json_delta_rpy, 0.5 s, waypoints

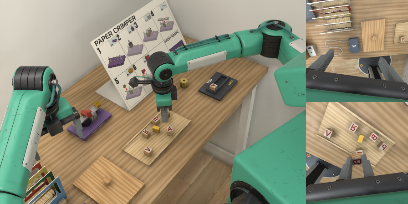R 582 28 112, 0 0 -100, 86 -52 0, 23. L 519 399 296, 0 0 -100, 0 -100 0, 110. Camera -141 503 1013, 62 -37 -70, -57 -82 -6

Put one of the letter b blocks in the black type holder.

{"right": {"position": {"x": 18.9, "y": -82.0, "z": 6.4}, "rotation": {"roll": -0.1, "pitch": 0.0, "yaw": -35.2}, "grip": 0.18}, "left": {"position": {"x": 0.1, "y": 0.0, "z": -0.1}, "rotation": {"roll": 0.1, "pitch": -0.1, "yaw": 0.0}}}
